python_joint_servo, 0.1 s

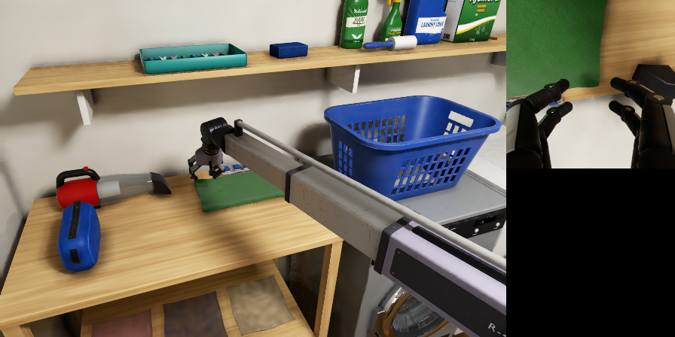R joints -17 234 251 -4 -60 -68, 1095 304 98, 50 8 -86, 4 99 12, 54, tips 18 -35 147, 18 34 146, -18 34 147, -18 -35 146. Torso joints 831. Camera 4 501 734, 82 -29 -49, -33 -94 0
arm.servo_j([-0.298, 0.234, 0.251, -0.077, -1.048, -1.183])
arm.gripper.move(0.054)
arm.move_thumb(0.018, -0.035, 0.147)
arm.move_index(0.018, 0.034, 0.146)
arm.move_middle(-0.018, 0.034, 0.147)
arm.move_ring(-0.018, -0.035, 0.146)
torso.move(0.831)

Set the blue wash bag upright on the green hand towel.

arm.servo_j([-0.342, 0.210, 0.227, -0.198, -0.936, -0.796])
arm.gripper.move(0.084)
arm.move_thumb(0.018, -0.052, 0.147)
arm.move_index(0.018, 0.052, 0.146)
arm.move_middle(-0.018, 0.052, 0.147)
arm.move_ring(-0.018, -0.053, 0.146)
